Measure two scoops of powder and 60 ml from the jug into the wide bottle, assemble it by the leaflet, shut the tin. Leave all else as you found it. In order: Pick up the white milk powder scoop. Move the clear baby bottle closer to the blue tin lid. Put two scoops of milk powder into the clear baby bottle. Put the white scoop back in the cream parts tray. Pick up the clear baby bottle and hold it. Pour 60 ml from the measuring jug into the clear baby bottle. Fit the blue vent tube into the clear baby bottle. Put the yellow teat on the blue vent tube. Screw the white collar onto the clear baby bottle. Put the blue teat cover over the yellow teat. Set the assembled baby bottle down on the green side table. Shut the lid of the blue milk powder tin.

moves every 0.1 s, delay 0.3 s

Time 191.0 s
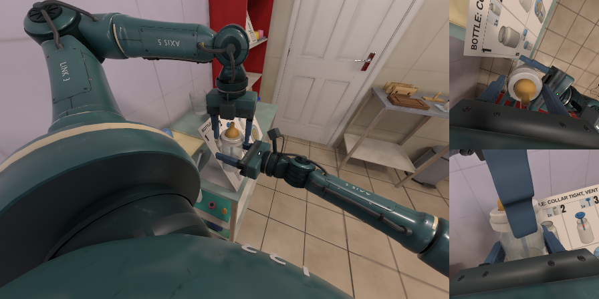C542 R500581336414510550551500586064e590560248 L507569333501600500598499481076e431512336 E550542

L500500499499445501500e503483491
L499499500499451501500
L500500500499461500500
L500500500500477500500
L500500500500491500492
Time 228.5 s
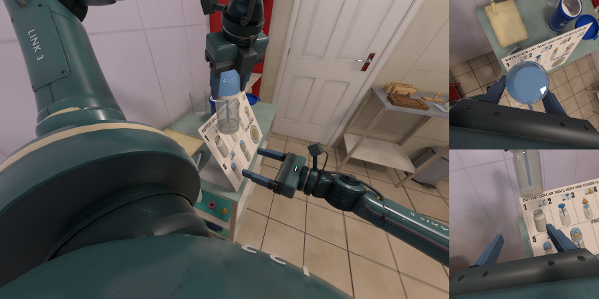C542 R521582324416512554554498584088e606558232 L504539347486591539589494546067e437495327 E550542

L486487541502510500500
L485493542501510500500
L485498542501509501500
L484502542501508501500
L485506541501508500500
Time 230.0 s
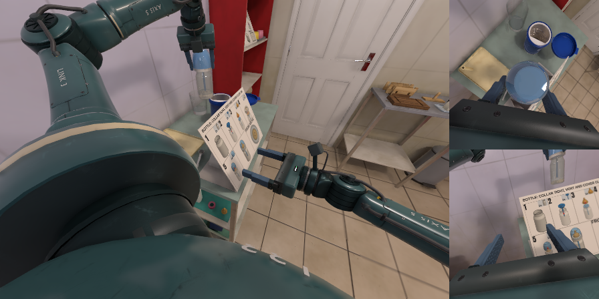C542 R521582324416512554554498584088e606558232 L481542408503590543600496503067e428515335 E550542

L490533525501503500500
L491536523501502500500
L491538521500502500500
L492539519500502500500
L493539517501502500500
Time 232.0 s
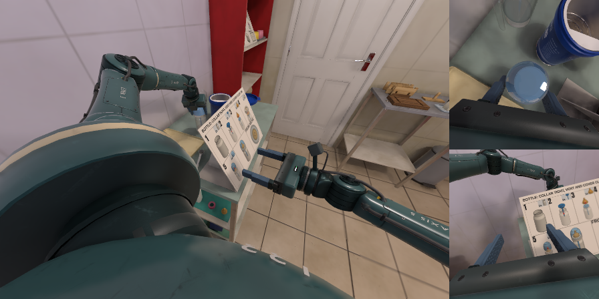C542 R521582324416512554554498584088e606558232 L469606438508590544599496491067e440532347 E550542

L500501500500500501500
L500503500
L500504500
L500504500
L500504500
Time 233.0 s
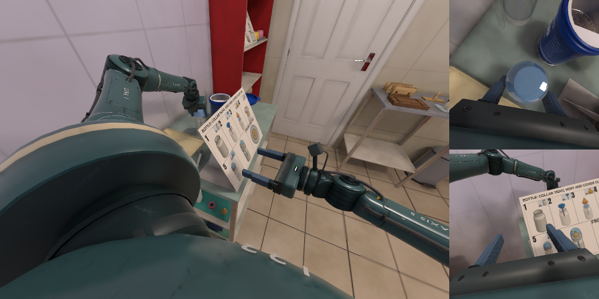C542 R521582324416512554554498584088e606558232 L469609438507590544600497491068e442532347 E550542

hold
hold
hold
hold
L500500500
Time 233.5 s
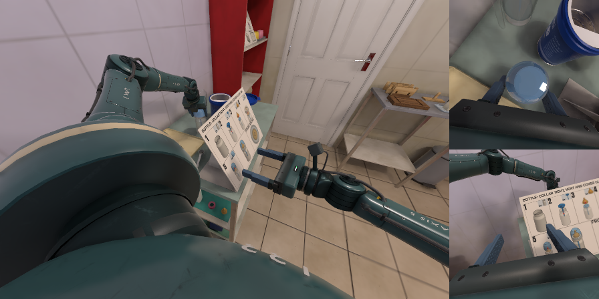C542 R521582324416512554554498584088e606558232 L469609438507590543600497491067e442532347 E550542

L500501500500500500518
hold
hold
hold
L500498499
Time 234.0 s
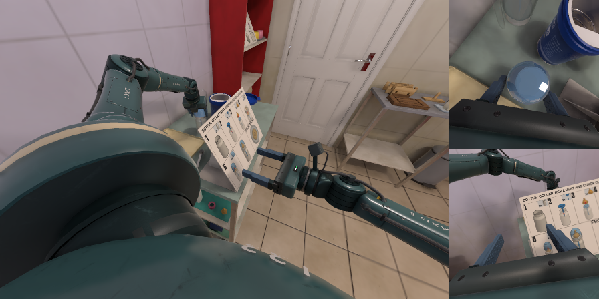C542 R521582324416512554554498584088e606558232 L469609438507590543600497491075e442532348 E550542

L500489497
L499478496
L500466494
L501458493
L503452494502499500500
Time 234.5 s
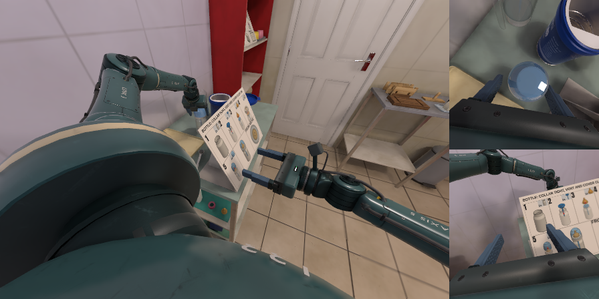C542 R521582324416512554554498584088e606558232 L469606437507590544600497491085e441532347 E550542

L504450496503496501492
L506448498505490502500e497484494
L507447499507485502500e503478495
L507446500508480501492e510471495
L505447500508477500500
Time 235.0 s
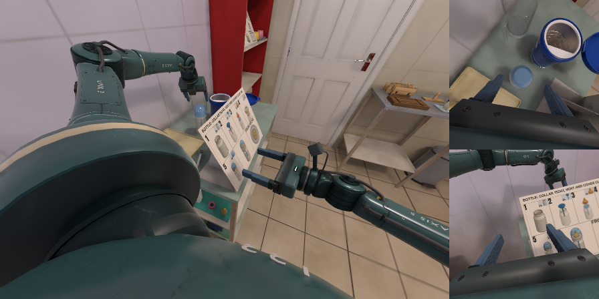C542 R521582324416512553554498584088e606558232 L470582435504588547600498495079e433526342 E550542

L505455499506479500492
L504466499504484500500
L502481500503491500492
L500493500
L499500500500500500492
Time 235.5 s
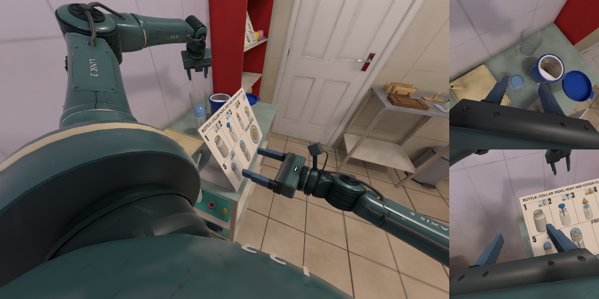C542 R521582324416512554554498584088e606558232 L472557435486581557596498527061e439512340 E550542

L500500500
L501500500500500500492
hold
L500500500500500500492
hold
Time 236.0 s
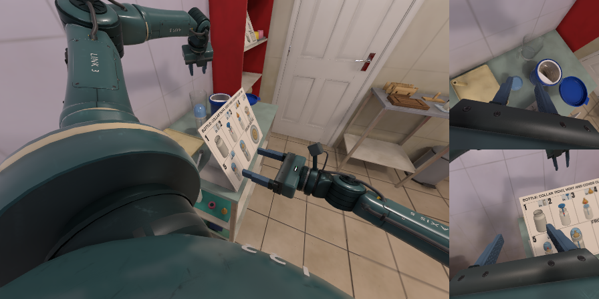C542 R521582324416512554554498584088e606558232 L473552434482580557594497535041e442509340 E550542

L500500500500500500492
hold
L500500500500500500492
hold
L500500500500500500495
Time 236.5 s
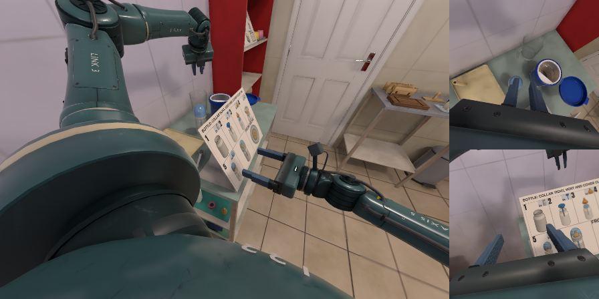C542 R521582324416512554554498584088e606558232 L473552434481580557594497535021e442509340 E550542

hold
hold
B503499500
B509497501
B517494502
L501501501500500500503 B524492503
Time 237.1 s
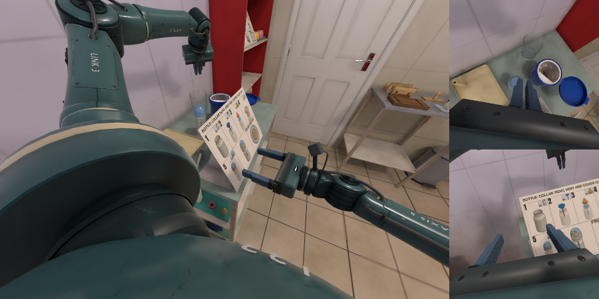C542 R521582324416512554554498584088e606558232 L473552434481580557594497535007e442509340 E550542

L501500501500500500503 B531489503
L500500500500500500503 B538487504
L501500500500500500497 B545485505
B550483505
B555481505
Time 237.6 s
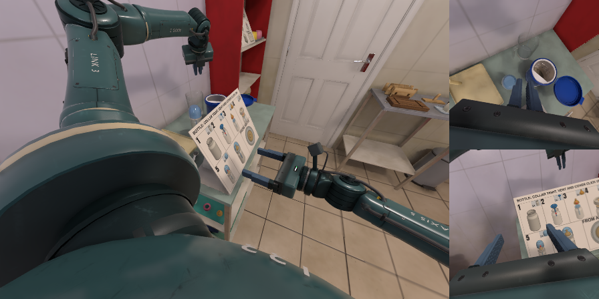C542 R521582324416512554554498584088e606558232 L473552434482580558594496535010e442509340 E550542

B559480506
B563479507
B566478507
B568477507
B569477507
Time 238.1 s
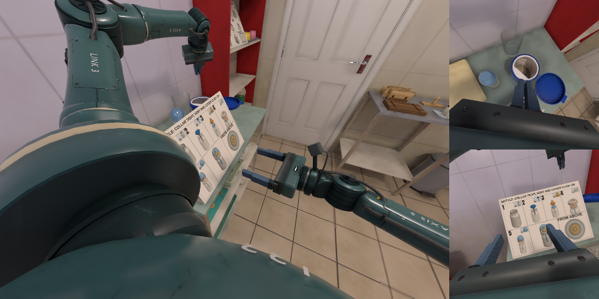C542 R521582324416512554554498584088e606558232 L473552434482580558594496535004e442509340 E550542

B570477507
B569477507
B567477507
B565478507
B562479507
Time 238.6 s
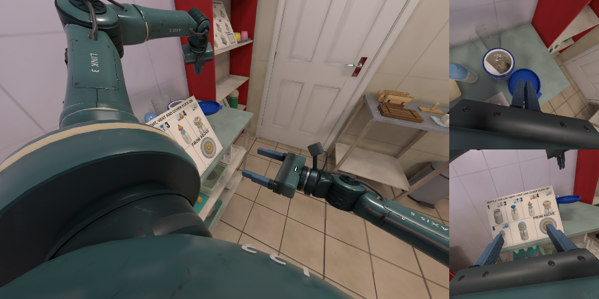C542 R521582324416512554554498584088e609558234 L473552434482580558594496535004e445509341 E550542

B557481506
B553482506
B547484505
B542486504
B535488503
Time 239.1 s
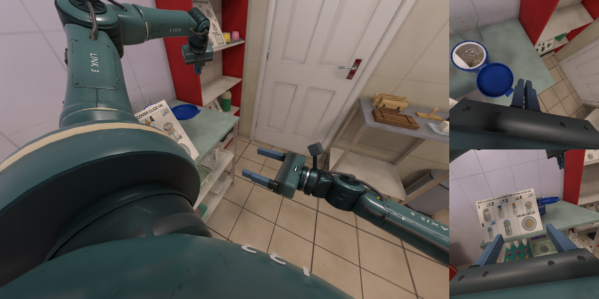C542 R521582324416512554554498584088e605558232 L473552434482580558594496535004e441509339 E550542

B528490503
B520493503
B513496502
hold
hold
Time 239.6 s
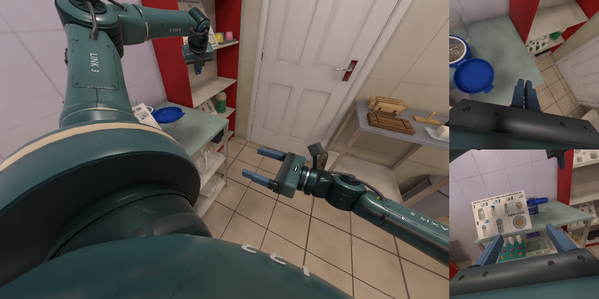C542 R521582324416512553554498584088e605558232 L473552434482580557594496535004e441509339 E550542

hold
hold
hold
L496511496502498503500
L491523491505495506500
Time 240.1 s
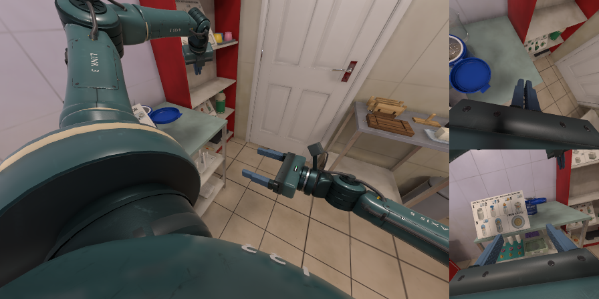C542 R521582324416512554554498584088e606558232 L473552434482580558594496535004e442509340 E550542

L486535486508492509500
L483540484510491511500
L482543482511490511500
L482543481512490511500
L482544481511491510500
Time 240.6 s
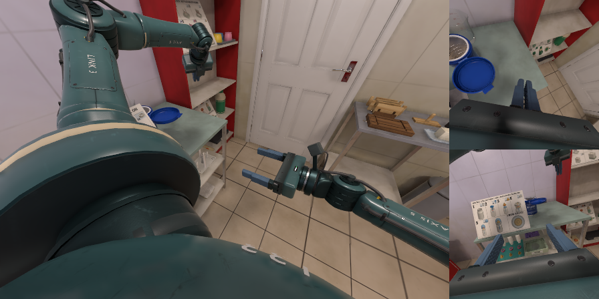C542 R521582324416512554554498584088e606558232 L469561431472574561591501541004e439509339 E550542

L482544481510491509500
L482543482508492507500
L483544481507494506500
L484543481506495504500
L484543481505496503500
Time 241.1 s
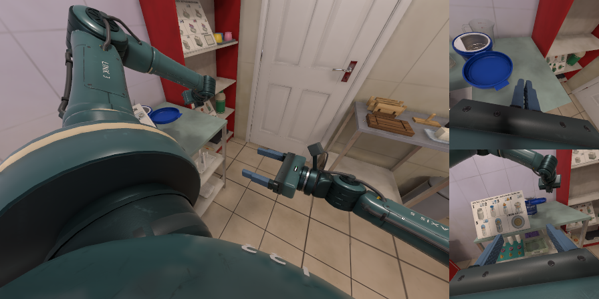C542 R521582324416512554554498584088e606558232 L460583421449553568582507556004e441514342 E550542

L486537484503497502500
L490529488502498501500
L495516493
hold
hold
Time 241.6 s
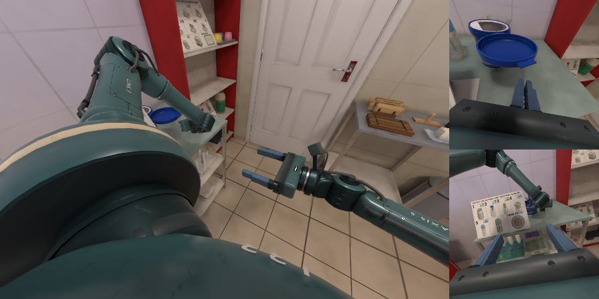C542 R521582324416512554554498584088e606558232 L451606412440541568577507564004e445525347 E550542

hold
L491502507
L481503514
L472504522
L470502524
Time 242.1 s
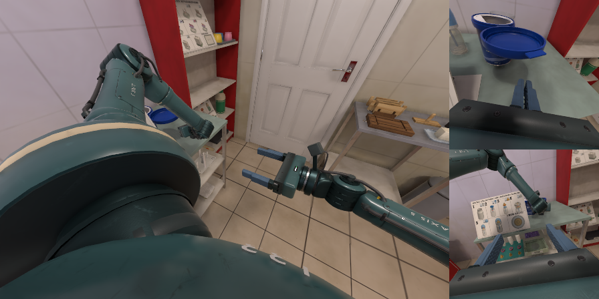C542 R521582324416512554554498584088e606558232 L450610410439541568576507564004e445528348 E550542

L480487518500500499500e490495495
L493470510499500499500
L501459504498500498500
L500457501496500497500
L495457501496499496500e497462485
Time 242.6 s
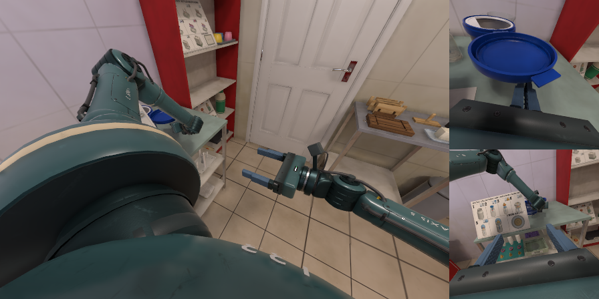C542 R521582324416512554554498584088e606558232 L438609420439541568576507565004e440529346 E550542

L489457502496499497500
L483459504497499497500
L479463505496498496500
L473467506496498496500
L468471507496498497500
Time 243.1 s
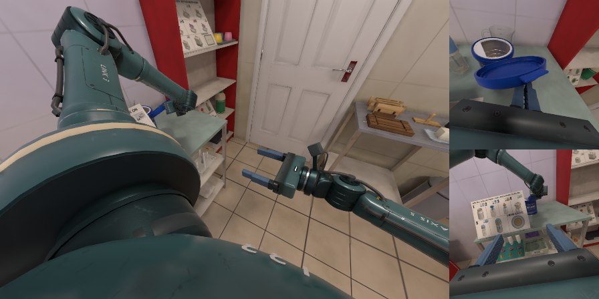C542 R521583324416512554554498584088e606558232 L435587421441548565576507565004e436512338 E550542

L464477507497498497500
L461482508497498496500
L458489509496498496500
L457496509496498497500
L457504508496498497500
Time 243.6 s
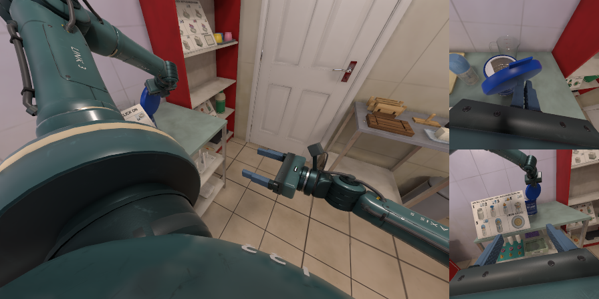C542 R521583324416512554554498584088e606558232 L420570424442556559574506567004e431503330 E550542

L458510508497498496500
L460517508497498496500
L464525507496498496500
L468531507496498496500
L472533506496498496500
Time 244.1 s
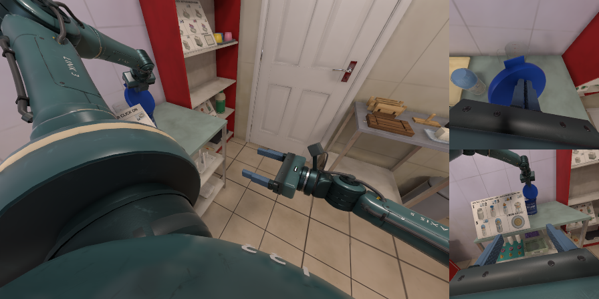C542 R521583324416512554554498584088e606558232 L398569429445565553572505569004e425509329 E550542

L478530504496499497500
L484525503497499497500
L491514501
hold
hold
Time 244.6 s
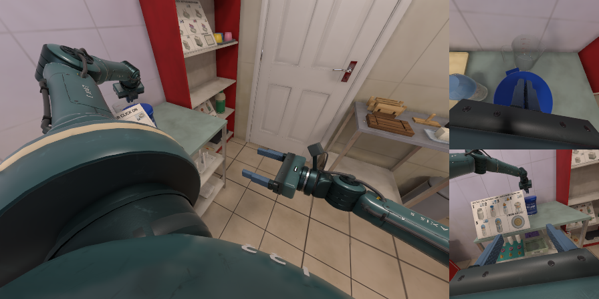C542 R521583324416512554554498584088e606558232 L381584432449573546570505571004e422528335 E550542

hold
L502490499
L504479497500500500540
L506465495500500500540
L507457494500500500540
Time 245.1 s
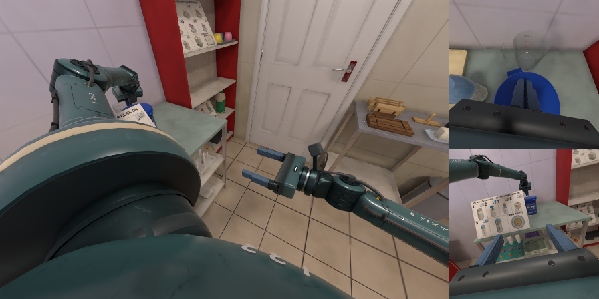C542 R521583324416512554554498584088e606558232 L379588432449574544570505572004e422532336 E550542

L508453493
L508454493
L507461494
L505469495
L503483497
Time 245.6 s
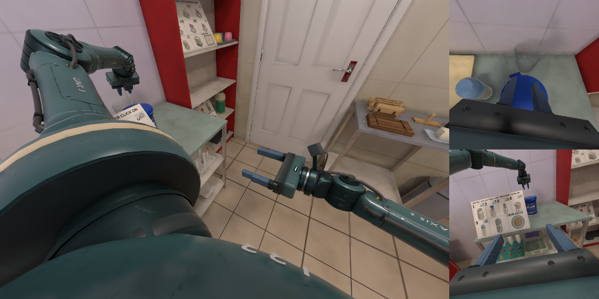C542 R521583324416512554554498584088e606558232 L382570430449574545570505572036e422519332 E550542

hold
hold
hold
hold
hold
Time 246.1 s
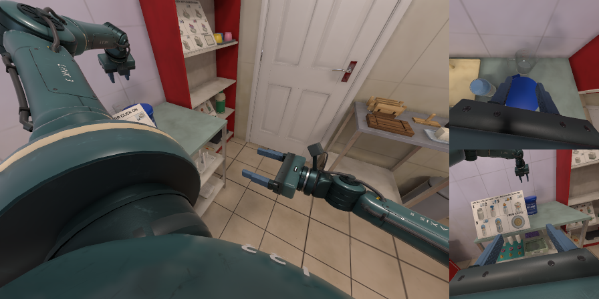C542 R521583324416512554554498584088e606558232 L385556428449574545570505571049e422512329 E550542

L499500500
hold
L499500500
hold
hold
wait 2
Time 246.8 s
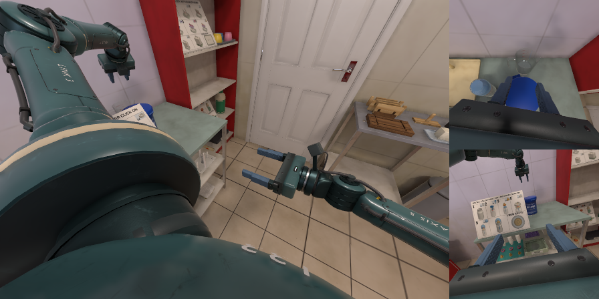C542 R521583324416512554554498584088e606558232 L384557428449574545570505571049e422512329 E550542

hold
hold
hold
hold
hold
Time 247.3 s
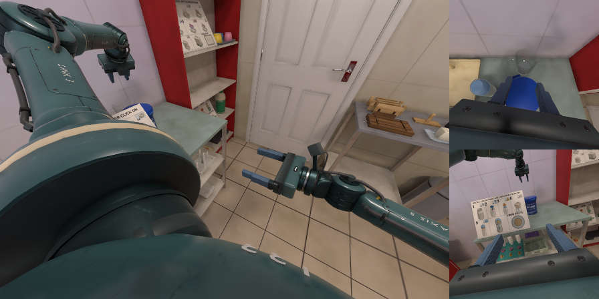C542 R521583324416512554554498584088e606558232 L384557428449574545570505571049e422512329 E550542

done
